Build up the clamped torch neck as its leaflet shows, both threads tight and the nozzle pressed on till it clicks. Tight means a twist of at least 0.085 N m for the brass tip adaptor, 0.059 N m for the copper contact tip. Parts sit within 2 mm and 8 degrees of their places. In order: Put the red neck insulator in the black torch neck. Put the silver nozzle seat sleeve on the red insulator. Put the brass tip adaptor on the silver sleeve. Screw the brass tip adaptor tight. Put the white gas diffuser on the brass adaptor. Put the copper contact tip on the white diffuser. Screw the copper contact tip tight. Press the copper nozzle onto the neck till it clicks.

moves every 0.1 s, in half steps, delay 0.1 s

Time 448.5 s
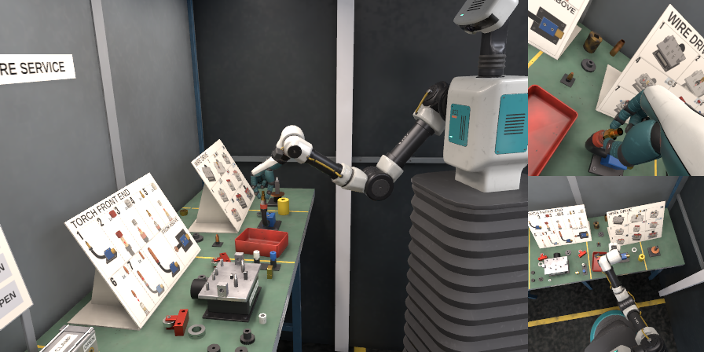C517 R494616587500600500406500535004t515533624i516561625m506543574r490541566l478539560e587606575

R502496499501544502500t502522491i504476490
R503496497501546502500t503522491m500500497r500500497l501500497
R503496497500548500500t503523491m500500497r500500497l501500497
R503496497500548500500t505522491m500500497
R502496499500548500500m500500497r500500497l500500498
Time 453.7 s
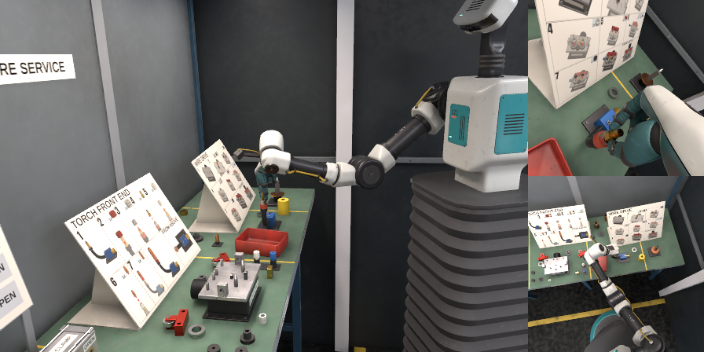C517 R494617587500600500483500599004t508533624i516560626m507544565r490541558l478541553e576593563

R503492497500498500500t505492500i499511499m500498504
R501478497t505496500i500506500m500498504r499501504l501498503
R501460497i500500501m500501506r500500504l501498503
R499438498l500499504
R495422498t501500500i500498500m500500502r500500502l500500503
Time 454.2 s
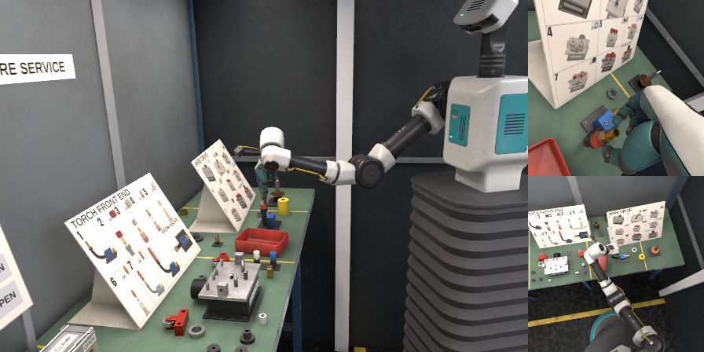C517 R494613587500600500482500598017t514524624i515570625m507542570r490541562l479539556e575592563

R485420495m499501502r500500502
R478430494
R480448493
R484464493r500499501
R494482496
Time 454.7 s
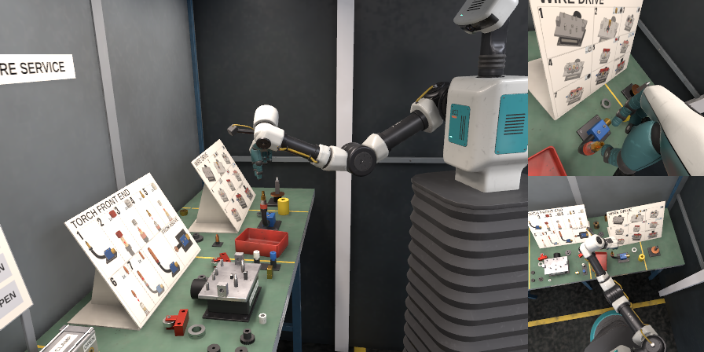C517 R490596586500600500482500598017t514524624i515569626m506544574r490541565l478539559e568581562

hold
R504496499
hold
hold
B500502500
B502507499
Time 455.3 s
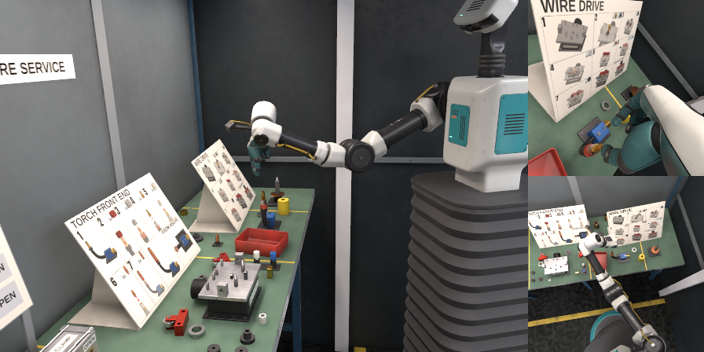C517 R489595585500600500482500598017t515525624i515569626m506544574r490540566l479539559e567579562

B504514497
B505522496
B506530495
B508537494
B510543492
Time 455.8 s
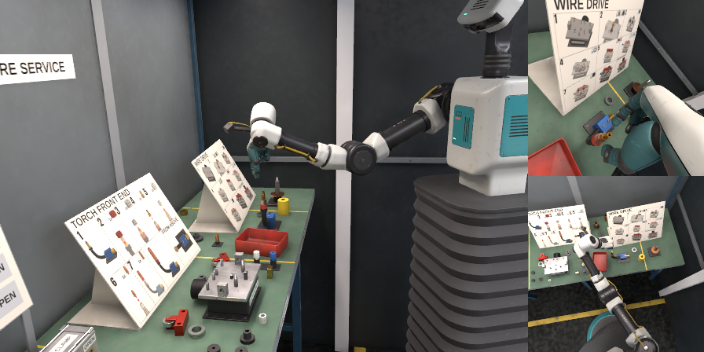C517 R489595577500600500483500599017t515525624i515569626m506544574r490540566l479539559e567579553

B512548491
B513553491
B514559490
B515563489
B516566488
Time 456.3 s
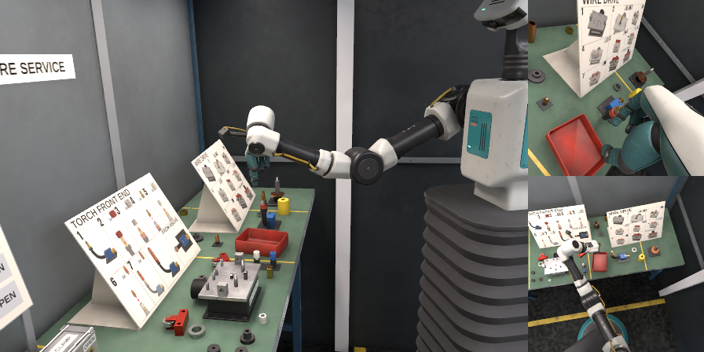C517 R488595554500600500487500599017t515525624i515569626m506544574r490540566l479539559e565579529

B516568488
B517571488
B517571488
B517571487
B517571487
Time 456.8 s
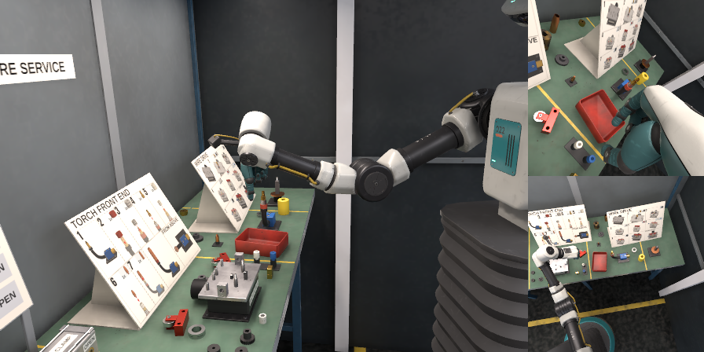C517 R485594523500600500491500600017t515525624i515569626m506544574r490540566l479539559e561579495

B517571488
B516567489
B516564489
B515562489
B514558489
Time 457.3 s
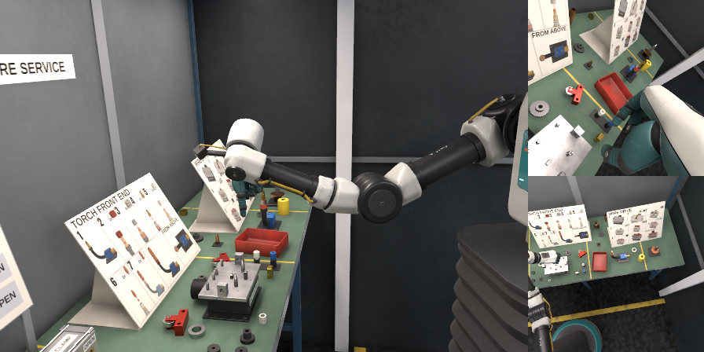C517 R481594493500600500496500600017t515525624i515569626m506544574r490540566l479539559e555579462

B512553490
B511547492
B510541493
B508534494
B506528495
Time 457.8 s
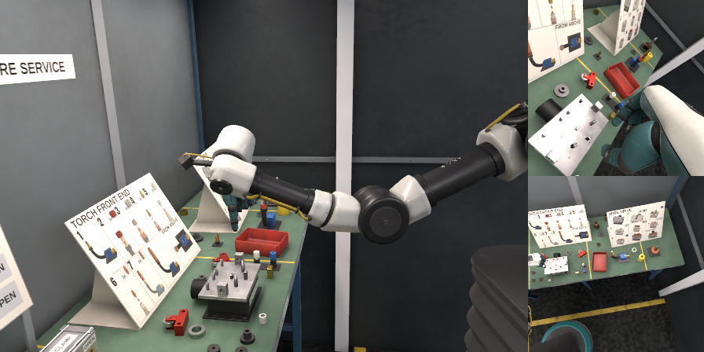C517 R477594472500600500499500600017t515525624i515569626m506544574r490540566l479539559e551579438

B505521497
B503513498
hold
hold
hold
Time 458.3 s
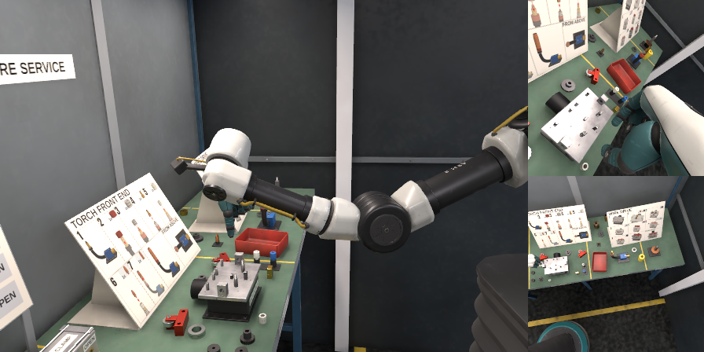C517 R476594466500600500500500600017t515525624i515569626m506544574r490540566l479539559e549579429

R510518498
R516538492500502500500
R526566485500504500500
R534580487500504500500
R539598491500504500500
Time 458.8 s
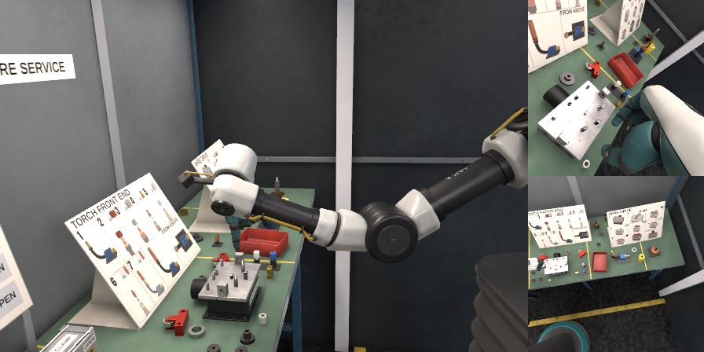C517 R480604465500600500501500600017t515525624i515569626m506544574r490540566l479539559e552584429

R540598493500504500500
R541600490500506500500
R539598489500506500500
R532596489
R525588492500502500500
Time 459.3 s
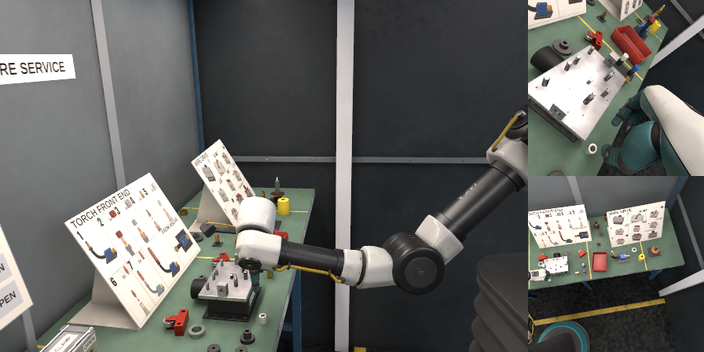C517 R489631464500600499506501600017t515525624i515569626m506544574r490540566l479539559e564600427

R515568494500502500500
R507546497
R504522499
hold
R501496497
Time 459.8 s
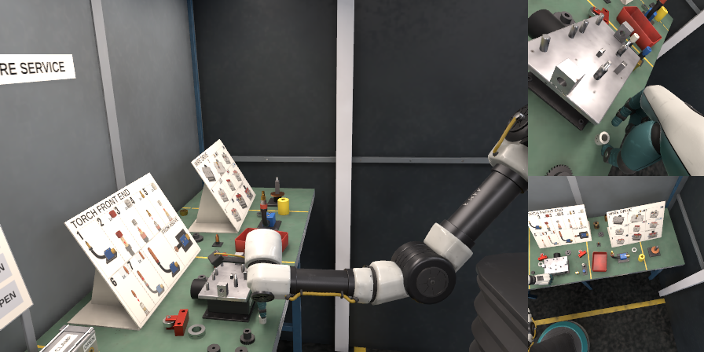C517 R492645463500600499507501600017t515525624i515569626m506544574r490540566l479539559e569605426

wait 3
R501508497
R500518496
R500524496
R500520496
R501512497
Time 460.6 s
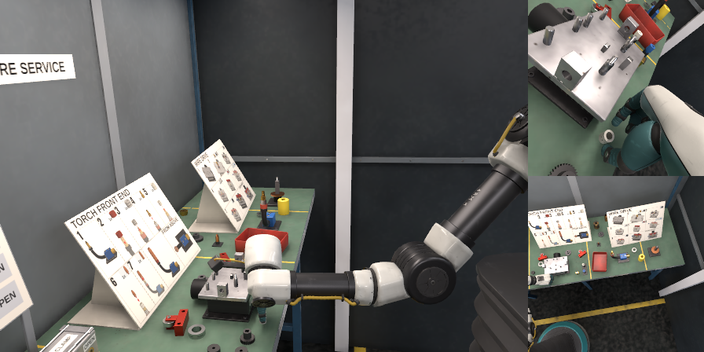C517 R491648463500600499507501600017t515525624i515569626m506544574r490540566l479539559e569605426

hold
hold
hold
Rt501504500i500495500
hold
Rt500504500i500494500
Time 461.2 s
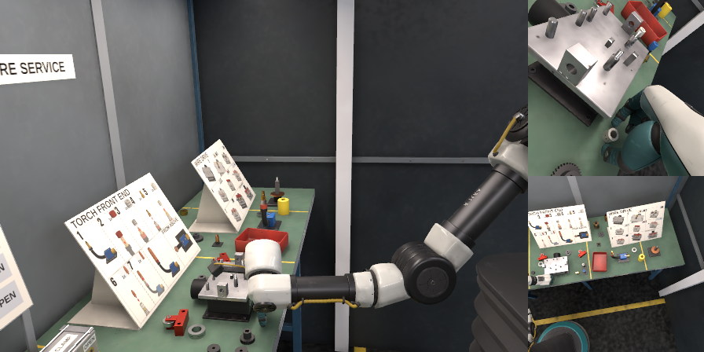C517 R491650463500600499507501600014t515526624i515567626m506544574r490540566l479539559e570605426

R502496499500498500500t500503501i500494500
Rt500503500i500494500
Rt500504500i500494500
Rt500505500i501494500
R503494497t500504499i501496498
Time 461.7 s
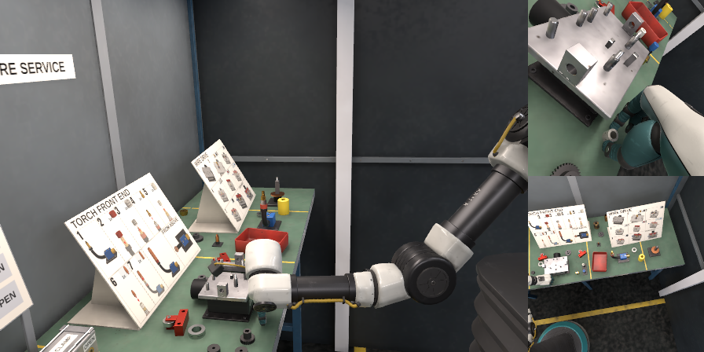C517 R491650463500600499506501600007t515530625i515559626m506544574r490540566l479539559e570605426

R503476497t501508498i502492497m500500498r500501498l500500499
R502452499500498500500t501512496i502488495m500500497r500500497l501500497
R500422504501490502500
R502406510500482500500t501512496i501488496m500500497r500500497
R502400516500474500500m500500497r500500497l501500498
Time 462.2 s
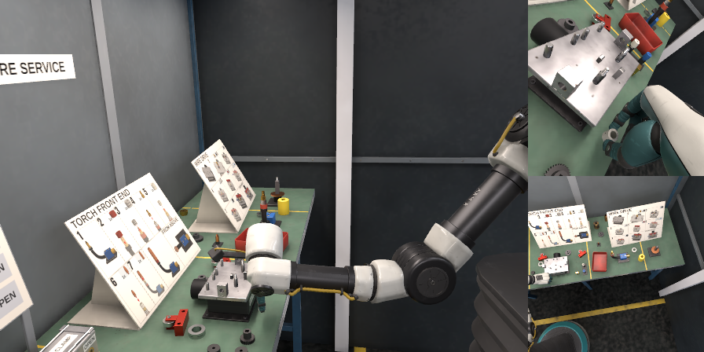C517 R491639463500600499501501600005t515531624i516558625m506544572r490540563l479539557e570605426

R502402521500468500500l500500498
R501406523500466500500m500500497r500500497l500500498
R501412523500470500500m500500497l500500498
R502432516502476499500
R502454510502484499500m500500497r500501498l500501498
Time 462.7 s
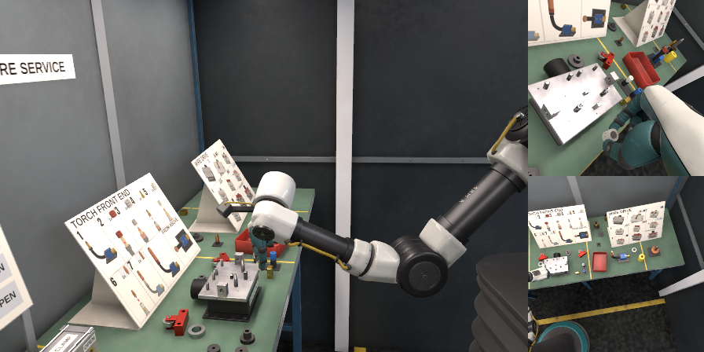C517 R491616469500600499475501597005t515531624i516558626m506545567r491540559l479539554e568604431

R501476502500492500500
R502488499m500500497r499501498
hold
Rm500500498r499501499l500501499
R501496497
B502499498
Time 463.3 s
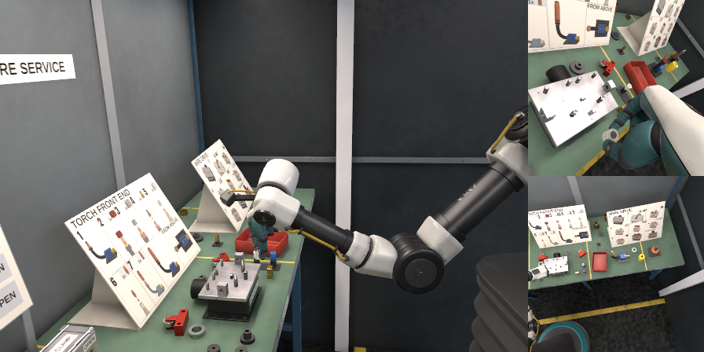C517 R491612470500600499470501595005t515531624i516558626m506545563r490541557l478541552e567603432

Rt502512497r500502499 B507495493
B515489485
B523482477
B530476470
B536471465
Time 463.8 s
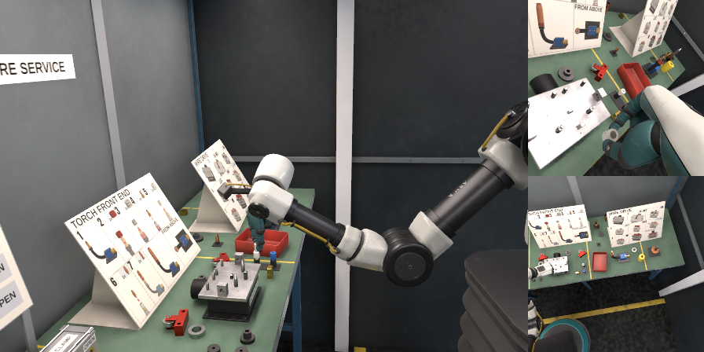C517 R489611482500600500475500597005t515531624i516558626m506545563r490543556l478541551e563603439

B541468460
B544465456
B544464456
B544464455
B542466457
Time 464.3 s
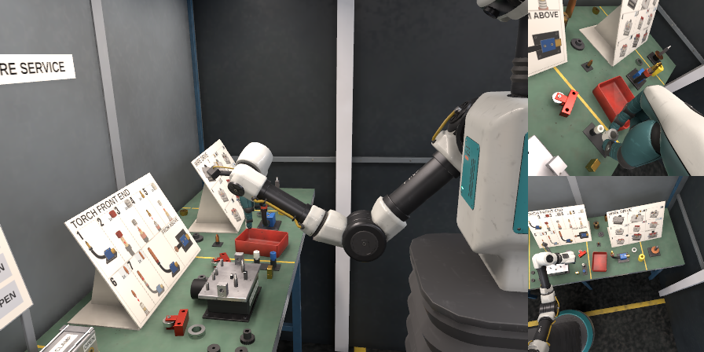C517 R483612522500600499490501599005t515531624i516558626m506545563r490543556l478541551e551603466

B540468460
B535472465
B529477471
B523482477
B514489486
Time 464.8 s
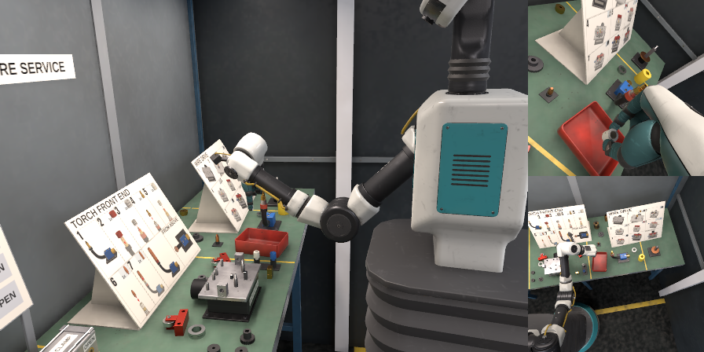C517 R485612555500600499503501600005t515531624i516558626m506545563r490543556l478541551e544603492

B507494493
hold
hold
hold
hold
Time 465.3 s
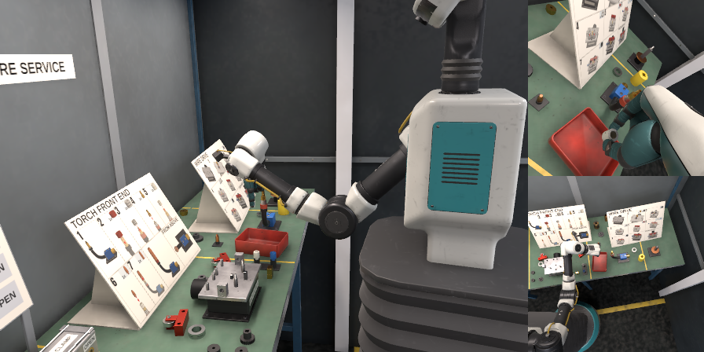C517 R486612559500600499505501600005t515531624i516558626m506545563r490543556l478541551e543603497

hold
hold
hold
hold
hold
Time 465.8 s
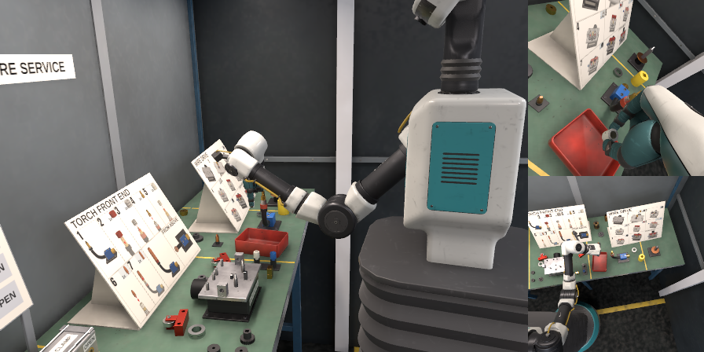C517 R485612560500600499505501600005t515531624i516558626m506545563r490543556l478541551e543603498

hold
R505490513500494500500
R512482530500488500500
R520474550500480500500
R525468563500476500500
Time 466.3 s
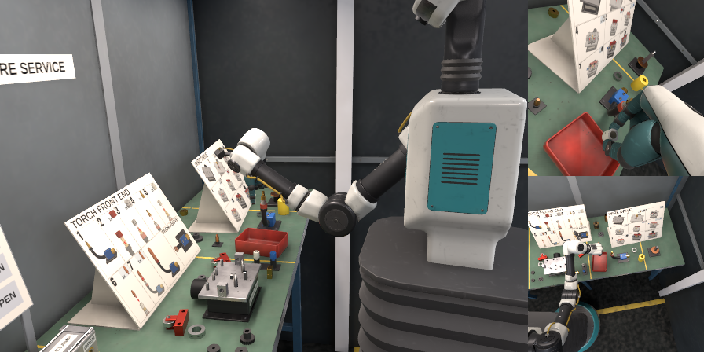C517 R487610563500600499499501600005t515531624i516558626m506545563r490543556l478541551e544603500

R526462571500472500500
R527462575500470500500
R526464571502470499500
R524470561503474501500
R515490539501484502500
